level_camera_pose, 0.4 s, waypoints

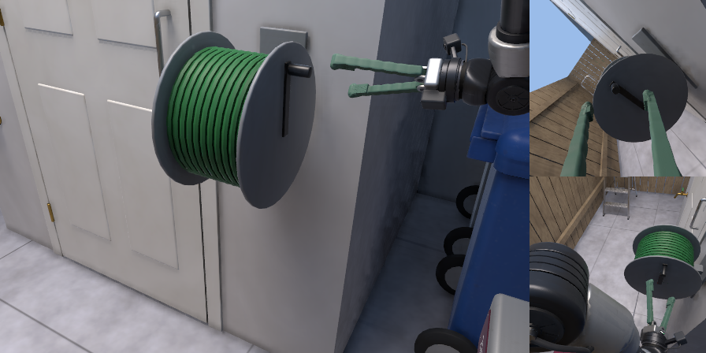R 149 198 744, -86 12 49, 45 63 64, 96. Camera 1253, 1 47 88, 100 -2 0
R537550436414512549545563564096

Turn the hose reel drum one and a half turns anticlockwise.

R542550433414518548547562562096
